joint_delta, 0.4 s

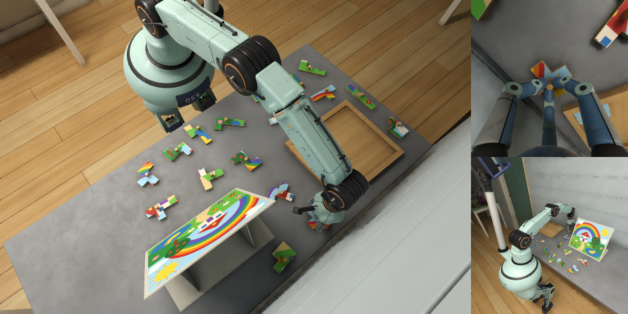R joints -2 63 46 0 61 -117, 661 30 33, 1 0 -100, -49 87 0, 8, tips 0 -12 146, 11 6 146, -10 5 146. Torso joints 255. Base. Camera 681 -294 932, -34 25 -91, 63 78 -2

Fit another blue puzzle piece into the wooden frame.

R495442579499482529492t500504498i493496496m507496496
